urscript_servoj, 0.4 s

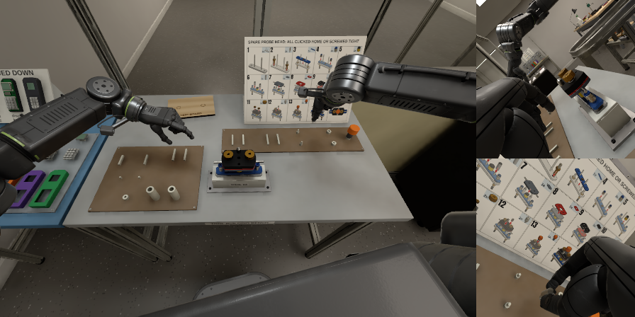R joints 110 72 -113 121 55 -75 81, 502 -337 154, 1 -1 -100, 89 -46 1, 0, tips 12 30 104, 13 48 105, 6 37 54, -8 34 49, -18 32 45. L joints 78 34 -85 71 144 -74 -87, 518 60 133, -15 -40 -90, 32 84 -43, 46, tips 12 1 103, 13 -79 103, 5 -36 62, -8 -33 55, -18 -32 50. Torso joints 739. Base. Head -13 53. Camera 126 -18 534, 58 -13 -80, -23 -97 0
servoj([1.9235, 1.2600, -1.9797, 2.1042, 0.9682, -1.3081, 1.4208]) # right
rq_move(255) # right
set_thumb([0.012, 0.030, 0.104]) # right
set_index([0.013, 0.048, 0.105]) # right
set_middle([0.006, 0.037, 0.054]) # right
set_ring([-0.008, 0.034, 0.049]) # right
set_little([-0.018, 0.032, 0.045]) # right
servoj([1.3626, 0.5978, -1.4761, 1.2404, 2.5067, -1.2887, -1.5125]) # left
rq_move(110) # left
set_thumb([0.012, 0.001, 0.103]) # left
set_index([0.013, -0.079, 0.103]) # left
set_middle([0.005, -0.036, 0.062]) # left
set_ring([-0.008, -0.033, 0.055]) # left
set_little([-0.018, -0.032, 0.050]) # left
set_torso([0.739])
set_base([0.000, 0.000, 0.0000])
set_head([-0.2284, 0.9311])

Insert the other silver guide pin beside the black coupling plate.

servoj([2.2124, 0.8882, -2.2211, 2.2766, 1.1677, -1.4500, 1.9783]) # right
set_thumb([0.015, 0.051, 0.095]) # right
set_index([0.017, 0.027, 0.095]) # right
set_ring([-0.009, 0.034, 0.049]) # right
set_little([-0.017, 0.032, 0.045]) # right
servoj([1.3604, 0.5984, -1.4765, 1.2411, 2.5059, -1.2869, -1.5149]) # left
rq_move(111) # left
set_thumb([0.012, 0.001, 0.102]) # left
set_ring([-0.008, -0.033, 0.054]) # left
set_torso([0.740])
set_base([0.000, 0.000, -0.0001])
set_head([-0.2273, 0.9299])
